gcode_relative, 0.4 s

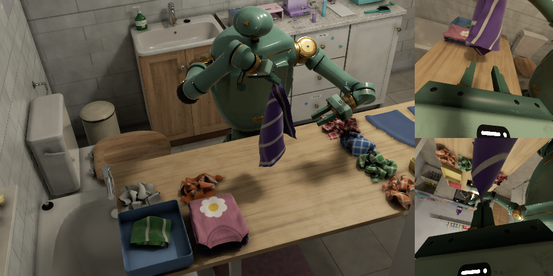R 506 -63 448, -10 71 -70, -80 -47 -36, 2. L 510 114 237, 2 -94 -35, -100 -2 0, 36. Base. Camera 1736 -584 1243, -77 16 -62, 26 96 -7

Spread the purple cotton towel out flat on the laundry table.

T1 G91 G1 X-22.1 Y-24.9 Z-13.5 A0.7 B-5.7 C5.9 S3.0
T2 G91 G1 X5.8 Y-22.9 Z-5.3 A-1.5 B-0.2 C-6.1 S36.2
